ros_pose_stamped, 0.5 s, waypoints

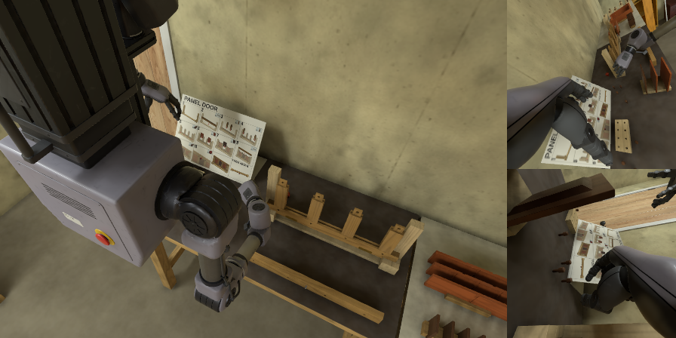R 471 -105 99, 71 1 -70, 24 93 27, 13, tips 15 27 124, 22 66 126, 5 43 74, -11 40 67, -27 38 60. L 440 260 374, 0 1 -100, -50 87 1, 96, tips 15 12 123, 26 -105 124, 5 -106 125, -16 -106 122, -40 -102 103. Base. Camera -253 -454 1141, 60 29 -74, 46 -89 2
right_pose: {position: {x: 0.4713, y: -0.1052, z: 0.0987}, orientation: {x: 0.166, y: 0.907, z: 0.078, w: 0.380}}
right_gripper: {position: 0.0128}
right_thumb: {thumb_x: 0.0152, thumb_y: 0.0268, thumb_z: 0.1244}
right_index: {index_x: 0.0221, index_y: 0.0658, index_z: 0.1257}
right_middle: {middle_x: 0.0050, middle_y: 0.0434, middle_z: 0.0739}
right_ring: {ring_x: -0.0113, ring_y: 0.0401, ring_z: 0.0665}
right_little: {little_x: -0.0270, little_y: 0.0376, little_z: 0.0599}
left_pose: {position: {x: 0.4399, y: 0.2599, z: 0.3739}, orientation: {x: 0.259, y: -0.966, z: -0.004, w: 0.001}}
left_gripper: {position: 0.0960}
left_thumb: {thumb_x: 0.0150, thumb_y: 0.0120, thumb_z: 0.1231}
left_index: {index_x: 0.0259, index_y: -0.1054, index_z: 0.1244}
left_middle: {middle_x: 0.0050, middle_y: -0.1062, middle_z: 0.1253}
left_ring: {ring_x: -0.0161, ring_y: -0.1063, ring_z: 0.1217}
left_little: {little_x: -0.0397, little_y: -0.1020, little_z: 0.1032}
base: {forward: 0.0000, left: 0.0000, turn_left: 0.000}

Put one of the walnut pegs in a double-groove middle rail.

right_pose: {position: {x: 0.5295, y: -0.0598, z: 0.0757}, orientation: {x: 0.143, y: 0.932, z: 0.109, w: 0.313}}
right_gripper: {position: 0.0127}
right_thumb: {thumb_x: 0.0150, thumb_y: 0.0263, thumb_z: 0.1244}
right_index: {index_x: 0.0222, index_y: 0.0662, index_z: 0.1250}
right_middle: {middle_x: 0.0050, middle_y: 0.0434, middle_z: 0.0747}
right_ring: {ring_x: -0.0113, ring_y: 0.0400, ring_z: 0.0669}
right_little: {little_x: -0.0270, little_y: 0.0376, little_z: 0.0600}
left_pose: {position: {x: 0.4400, y: 0.2601, z: 0.3740}, orientation: {x: 0.259, y: -0.966, z: -0.004, w: 0.001}}
